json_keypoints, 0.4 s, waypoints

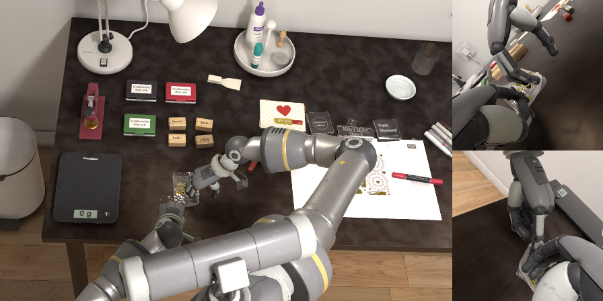R 510 -335 782, -11 -4 -99, 57 81 -10, 39, tips 13 13 105, 18 65 105, 4 65 105, -10 65 102, -23 67 92. L 518 -238 757, 11 -15 -98, -61 77 -19, 0, tips 27 -66 79, 24 -92 102, 4 -34 54, -8 -32 50, -18 -32 46. Camera -20 426 2360, 31 -48 -82, -72 -68 12
{"right": {"points": [522.9, -329.6, 901.1, 492.8, -359.1, 784.9, 526.6, -310.8, 779.0], "thumb": [12.7, 13.4, 104.7], "index": [17.7, 65.4, 105.3], "middle": [3.9, 65.2, 105.4], "ring": [-10.2, 65.2, 102.5], "little": [-23.3, 67.0, 91.9]}, "left": {"points": [504.7, -219.6, 875.3, 512.1, -229.8, 755.6, 524.2, -245.3, 759.3], "thumb": [27.4, -65.9, 79.3], "index": [24.1, -92.3, 102.0], "middle": [4.4, -33.7, 53.8], "ring": [-8.4, -31.9, 49.6], "little": [-18.4, -31.7, 45.6]}}

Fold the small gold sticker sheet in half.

{"right": {"points": [522.5, -329.6, 889.2, 492.4, -359.0, 773.0, 526.2, -310.9, 767.1], "thumb": [12.6, 13.7, 104.7], "index": [17.7, 65.1, 105.5], "middle": [2.9, 64.9, 105.3], "ring": [-10.2, 65.4, 102.5], "little": [-23.2, 67.2, 91.9]}, "left": {"points": [505.1, -220.1, 872.6, 512.0, -229.2, 752.7, 524.1, -244.7, 756.2], "thumb": [27.4, -65.8, 79.2], "index": [23.5, -87.8, 103.4], "middle": [4.4, -34.2, 53.5], "ring": [-8.4, -32.0, 49.4], "little": [-18.5, -31.1, 46.2]}}
